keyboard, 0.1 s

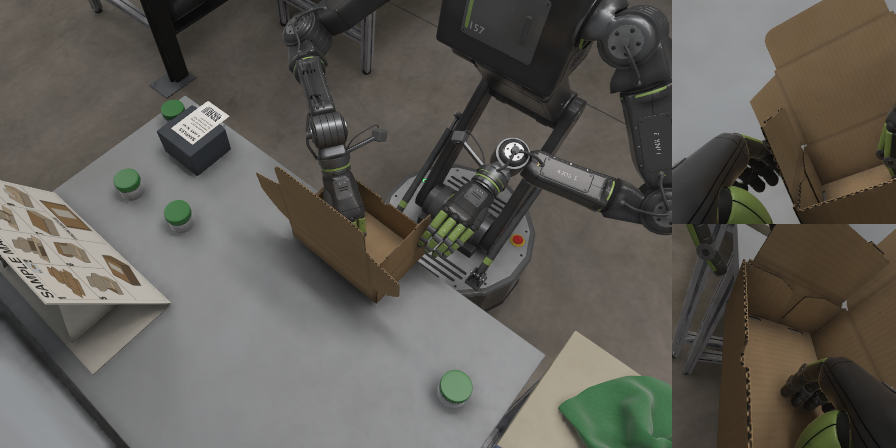R 11 1004 621, 1 100 0, 28 0 -96, 70, tips 16 4 124, 20 91 125, 4 88 124, -13 91 122, -27 93 108. L 167 939 548, -53 78 -34, 41 59 70, 61, tips 15 -9 124, 21 -85 125, 4 -85 125, -12 -85 122, -27 -87 110. Base. Camera 1801, -2 85 53, 100 2 0

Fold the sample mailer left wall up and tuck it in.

L> a6 r2 w5 k3 e1 l2 x1
